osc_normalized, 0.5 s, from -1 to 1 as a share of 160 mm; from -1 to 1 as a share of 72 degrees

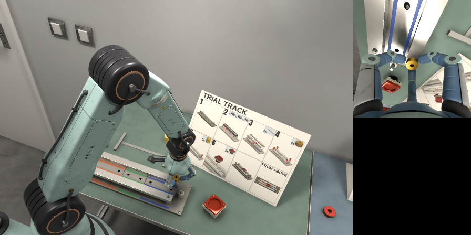R 323 -218 59, 0 -1 -100, 98 -19 1, 28, tips 0 -23 132, 19 11 132, -19 11 133. Base. Camera -270 -376 1011, 67 20 -71, 34 -94 6

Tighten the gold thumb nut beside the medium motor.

[0.000, 0.000, 0.000, 0.000, 0.000, 0.000, 0.73, 0.000, 0.015, 0.001, -0.041, -0.024, 0.001, 0.025, -0.013, 0.000, 0.000, 0.000, 0.000]
